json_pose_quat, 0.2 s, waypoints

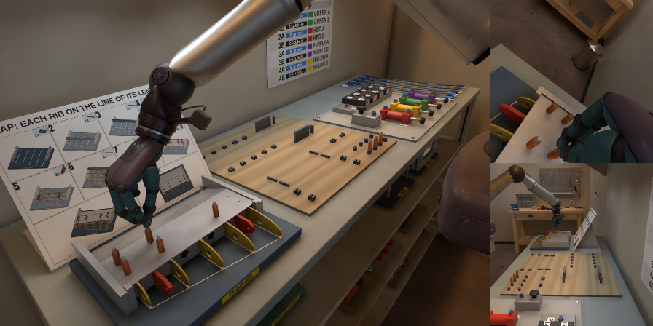R 531 396 116, -2 0 -100, -1 100 0, 0, tips 15 44 124, 24 50 125, 6 49 125, -10 40 61, -21 40 55. Base. Camera 76 590 444, 63 -62 -46, -72 -69 -7
{"arm": {"position": [0.531, 0.396, 0.116], "rotation": [0.010, 0.007, -1.000, -0.001], "gripper": 0.000, "thumb": [0.015, 0.044, 0.124], "index": [0.024, 0.050, 0.125], "middle": [0.006, 0.049, 0.125], "ring": [-0.010, 0.040, 0.061], "little": [-0.021, 0.040, 0.055]}, "base": [0.000, 0.000, 0.000]}

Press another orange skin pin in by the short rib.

{"arm": {"position": [0.530, 0.397, 0.114], "thumb": [0.017, 0.062, 0.116], "index": [0.021, 0.041, 0.121], "middle": [0.005, 0.041, 0.120], "ring": [-0.010, 0.041, 0.059], "little": [-0.021, 0.040, 0.054]}}
